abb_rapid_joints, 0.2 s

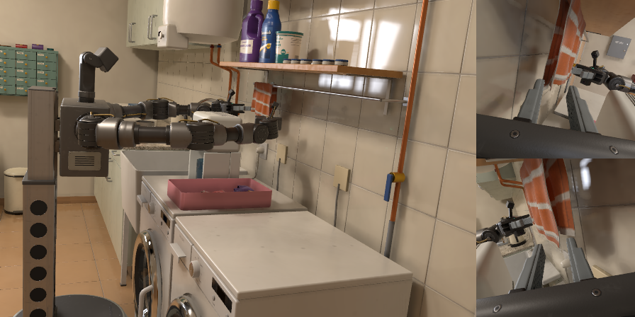R joints 93 23 -91 44 9 48 -80, 800 -106 1190, 34 93 11, 94 -35 0, 30. L joints 96 29 -95 50 13 46 -75, 790 144 1208, 38 -92 11, -93 -38 0, 31. Torso joints 636. Base. Camera 8 -1983 1375, 33 93 -18, 94 -32 8
T_ROB_R: MoveAbsJ [93.4,23.2,-91.3,43.9,9.4,48.3,-79.8], vmax, fine, tool0;
T_ROB_R: g_MoveTo 30.4;
T_ROB_L: MoveAbsJ [96.3,29.0,-95.5,50.0,13.1,45.7,-75.2], vmax, fine, tool0;
T_ROB_L: g_MoveTo 31.5;
Set_torso [635.7];
Set_base [0.0,0.0,0.0];

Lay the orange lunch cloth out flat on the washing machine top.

T_ROB_R: MoveAbsJ [93.3,21.2,-91.1,41.6,9.3,49.2,-79.8], vmax, fine, tool0;
T_ROB_L: MoveAbsJ [96.1,27.4,-95.2,48.2,13.0,46.2,-75.2], vmax, fine, tool0;
